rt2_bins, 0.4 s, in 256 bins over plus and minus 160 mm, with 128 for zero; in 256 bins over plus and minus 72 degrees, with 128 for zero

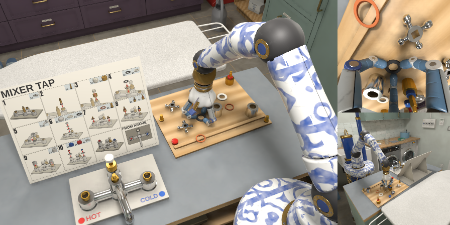R 554 80 10, 0 0 -100, 97 25 0, 31, tips 0 -25 132, 20 12 133, -20 11 132. Base. Camera -121 432 853, 64 -22 -73, -35 -94 -3

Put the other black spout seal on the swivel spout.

0 128 128 138 128 128 128 226 128 129 128 128 128 128 128 128 128 128 128 128
